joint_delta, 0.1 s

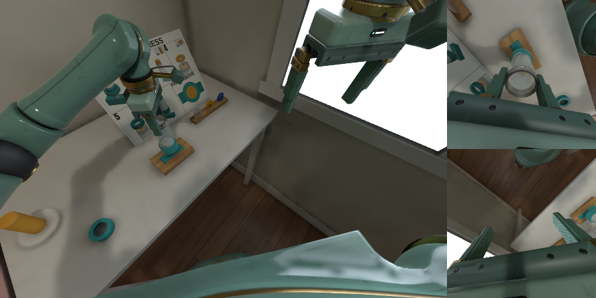R joints 122 56 -78 126 -110 135 -155, 345 -225 336, 0 0 -100, 0 100 0, 110. L joints 80 20 -61 90 131 -146 -157, 515 100 174, 0 0 -100, -99 14 0, 51. Torso joints 305. Base. Camera 150 -15 511, 58 -12 -81, -20 -98 0

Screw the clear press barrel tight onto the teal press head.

L496500504505494500496515 B500500500
